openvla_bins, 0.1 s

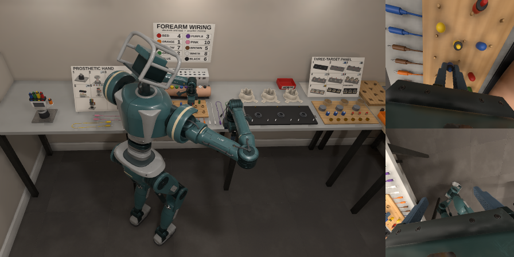R 196 34 1540, -6 71 70, 15 70 -69, 110. L -18 -146 1961, -6 70 71, -4 -71 70, 16. Base. Camera 2120, 6 -71 -71

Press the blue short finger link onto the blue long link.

128 128 128 128 128 128 255 128 125 125 128 128 128 0 128 128 128
